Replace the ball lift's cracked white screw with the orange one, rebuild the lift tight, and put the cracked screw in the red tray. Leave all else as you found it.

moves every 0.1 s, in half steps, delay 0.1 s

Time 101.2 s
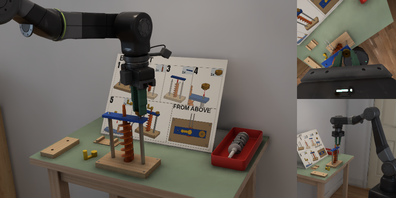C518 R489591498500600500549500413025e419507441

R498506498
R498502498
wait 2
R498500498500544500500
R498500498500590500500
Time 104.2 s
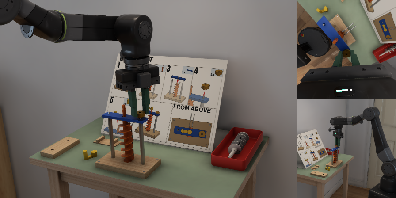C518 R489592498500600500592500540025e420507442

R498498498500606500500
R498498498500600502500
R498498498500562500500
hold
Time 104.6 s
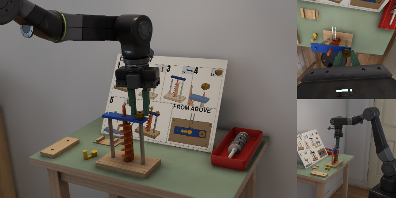C518 R489592498500600500593500463025e420507442

hold
R498498498500500500500
hold
R498500498500500500515
R498500498500500500513
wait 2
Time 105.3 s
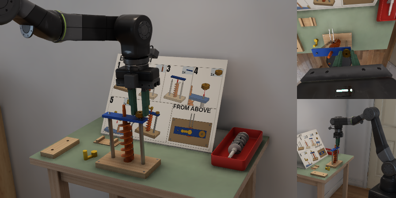C518 R489592498500600500589500455025e419507442

hold
hold
R500498500500492500500
R500498500500454500500
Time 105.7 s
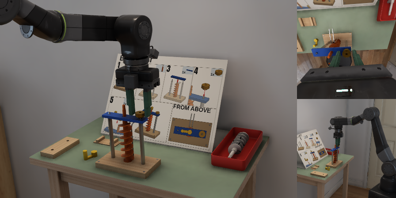C518 R489592498500600500589500455038e419507442

R498498498500414500500
R498498498500396500500
R498498498500392500500
R500498498500390500500
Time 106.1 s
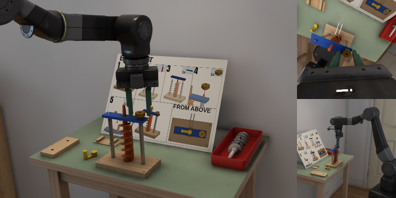C518 R489592498500600500600500508038e420507442

R500498498500390500500
R498500498500392500500
R498500500500392500500
R498498500500392500500
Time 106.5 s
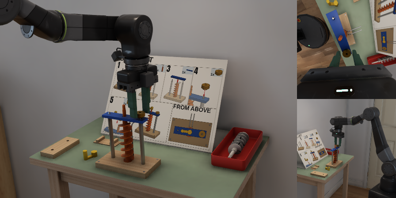C518 R489592498500600500561500579038e420507442

R498498498500392500500
R498498498500392500500
R500498498500392500500
R500500498500392500500
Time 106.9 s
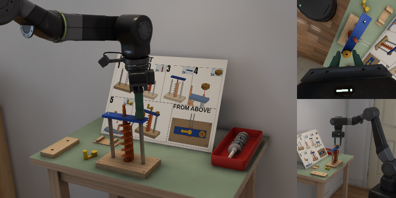C518 R489592498500600500483500599038e420507442

R500500498502392498500
R498498498502392498500
R498498498500390500500
R498498500498390500500
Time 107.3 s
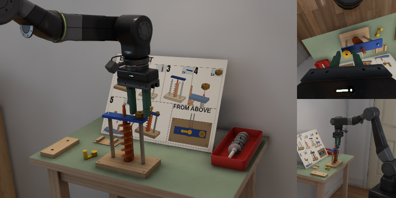C518 R489592498500600501416500554038e419507441

R500498500500392498500
R498498498500392498500
R498498498500392500500
R498498498500392500500
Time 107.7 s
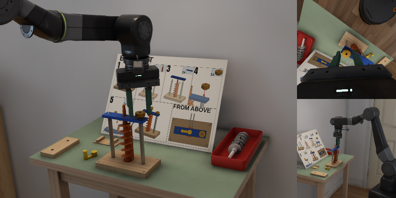C518 R489592498500600500404500474038e419507442

R500500498500392498500
R500500498500392498500
R498498500500392500500
R498498498500392500500
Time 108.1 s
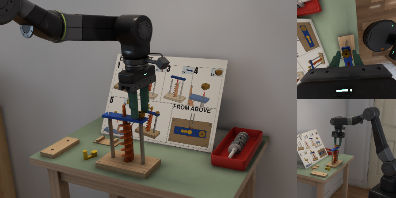C518 R489592498500600500454500411038e420507442

R498498498500392500500
R500498498500392500500
R500500500500398500500
R498500498502436498500
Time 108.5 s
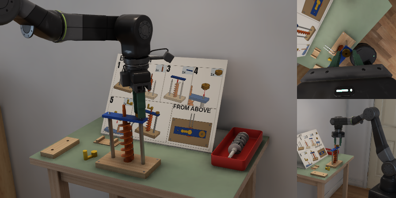C518 R489592498500600500534500406038e420507442

R498498498
R498496498500498500500
R500498500500500500462
R500500500500500500500
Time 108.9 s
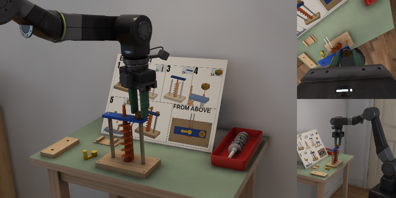C518 R489592498500600500559500420038e419507441

hold
R498498498
hold
hold
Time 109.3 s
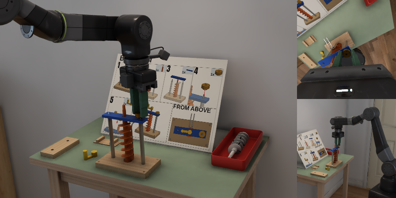C518 R489592498500600500559500420027e420507442

R498498498500508500500
R498498498500546500500
R498498498500588500500
R498498498500606502500
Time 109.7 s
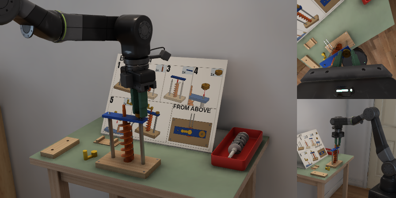C518 R489592498500600500547500412027e419507442

R498498498500608502500
R498498498500608500500
R498498498500608500500
R498498498500608500500
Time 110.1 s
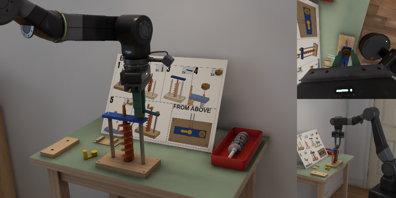C518 R489592498500600500467500405027e420507442

R498498498500608500500
R498498498500610502500
R498498498502610502500
R498498498500608500500
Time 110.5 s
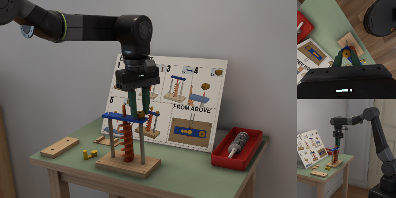C518 R489592498500600500408500461027e420507442

R498498498500608500500
R498498498500608500500
R498498498500608502500
R498498498500610502500
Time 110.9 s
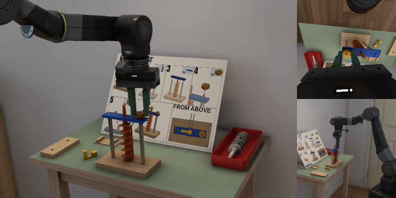C518 R489592498500600500409500541027e420507442

R498498498500610500500
R498498498500608500500
R498498498502608502500
R498498498502608502500
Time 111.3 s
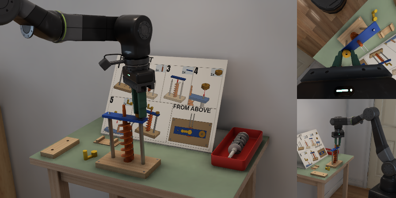C518 R489592498500600500469501595027e420507442

R498498498502608500500
R498498498502610500500
R498496498502610502500
R498496498502608502500
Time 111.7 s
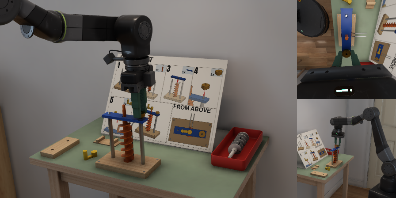C518 R489592498500600500549500587027e420507442

R498496498500608500500
R498496498500608500500
R498496498500608500500
R498496498500610500500
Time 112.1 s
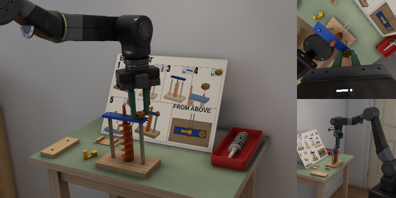C518 R489592498500600500597500522027e420507442

R498496498500602500500
R498496498500562500500
R498496498500522500500
hold
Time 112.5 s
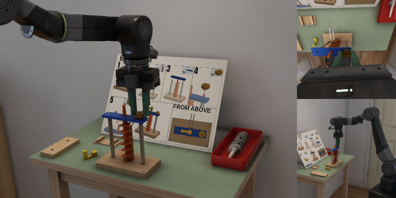C518 R489592498500600500590500456027e420507442

hold
R498496498500500500514
R498496498500500500511
hold
hold
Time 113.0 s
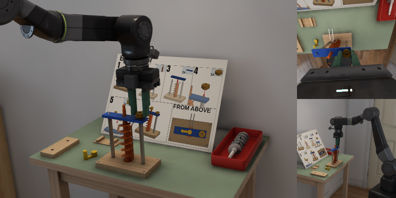C518 R489592498500600500589500454035e419507442

R498498498500492500500
R500500498500452500500
R500500498500412500500
R498500500500396500500
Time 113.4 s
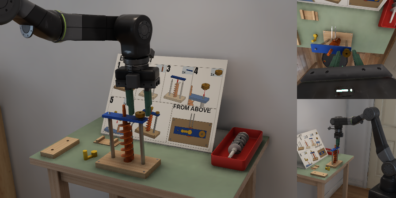C518 R489592498500600500597500478038e419507442

R498500500500392500500
R498498498500390500500
R500498498500392500500
R500498498500392500500
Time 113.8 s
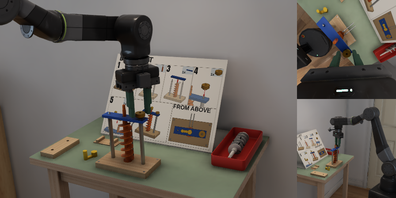C518 R489592498500600500582500557038e420507442

R498500498500392500500
R498498498500392500500
R498498500500390498500
R500498500500390498500
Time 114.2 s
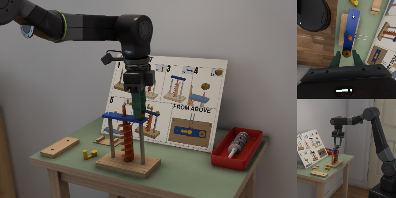C518 R489592498500600500514500599038e420507442

R498498498500392500500
R498498498500392500500
R498500498500392500500
R500500498500392500500
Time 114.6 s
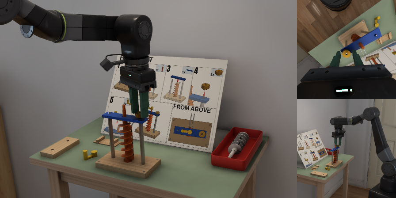C518 R489592498500600500436500577038e419507442

R500498498500392500500
R498498498500392498500
R498498498500390498500
R498498498500390500500
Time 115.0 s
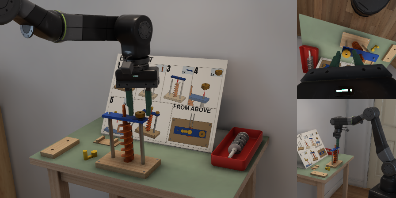C518 R489592498500600500400500505038e420507442

R500498500500392500500
R500500500500392498500
R498500498500392498500
R498498498500392500500
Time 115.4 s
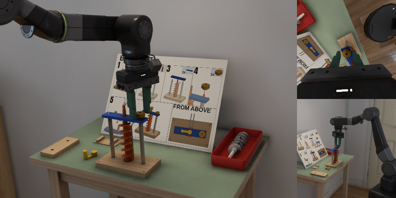C518 R489592498500600500429500429038e420507442

R498498498500392500500
R500498498500392500500
R500498498500390500500
R498498500500390498500
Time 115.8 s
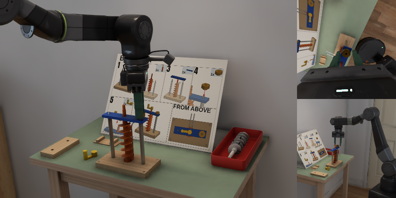C518 R489592498500600500505500400038e420507442

R498500500502400498500
R498498498500438500500
R500498498500478500500
hold
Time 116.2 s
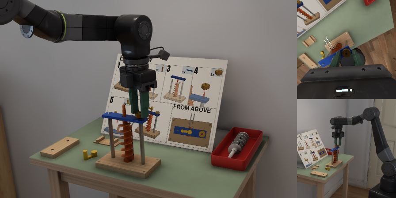C518 R489592498500600500560500420038e420507442

R498498498500500500462
hold
hold
hold
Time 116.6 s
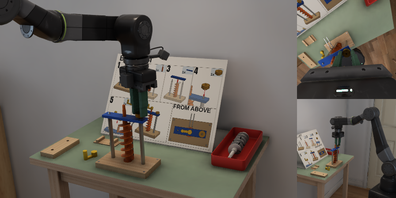C518 R489592498500600500560500420026e420507442

R500500498500508500500
R500500498500548500500
R500500498500588500500
R500500498500604500500
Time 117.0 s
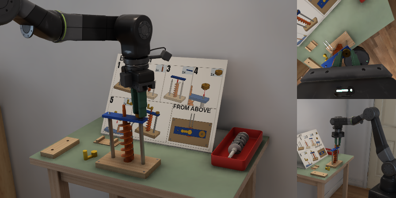C518 R489592498500600500538500408026e420507442

R500500498500608500500
R500500498500610500500
R500498498500608500500
R498498498500608500500
